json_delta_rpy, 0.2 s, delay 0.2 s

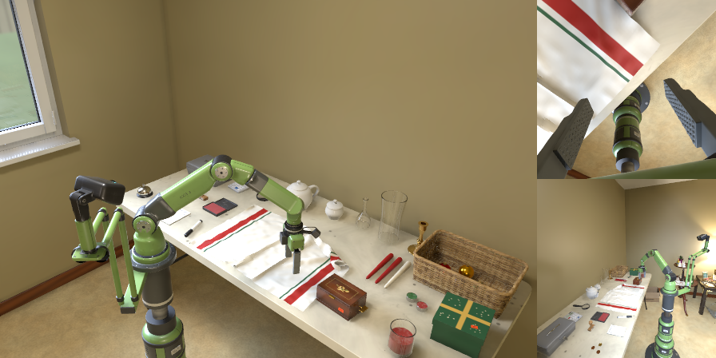R 498 -22 164, -1 0 -100, 20 -98 0, 86. Camera 363 -1301 1153, 3 89 -45, 100 -4 0

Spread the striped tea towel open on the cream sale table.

{"arm": {"position": {"x": 13.0, "y": -22.4, "z": -36.4}, "rotation": {"roll": -0.4, "pitch": 0.0, "yaw": -3.6}, "grip": 0.28}}
